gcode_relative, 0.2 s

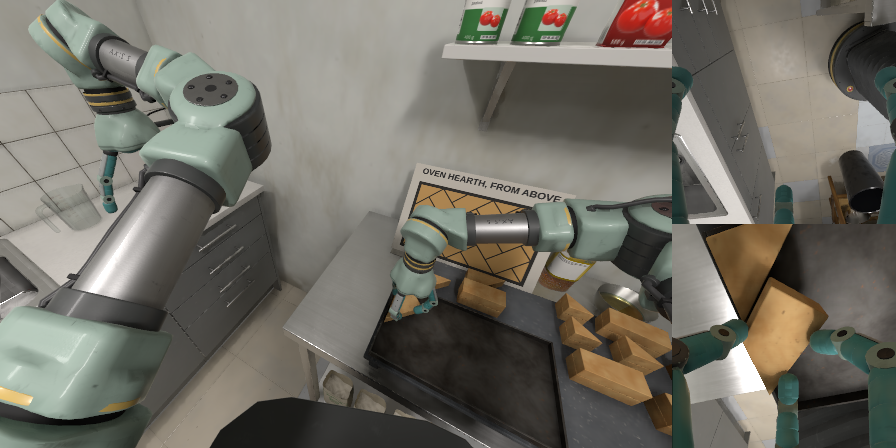R 463 -103 114, 0 0 -100, -91 -41 0, 51, tips 0 -40 146, 24 18 145, -24 19 145. L 485 435 379, 0 0 -100, 0 -100 0, 142, tips 0 82 147, 71 -41 147, -71 -41 147. Base. Camera 113 13 631, 77 11 -63, 14 -99 0

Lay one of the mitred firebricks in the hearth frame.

T1 G91 G1 X1.0 Y0.4 Z-3.0 A0.0 B0.0 C0.0 S35.8
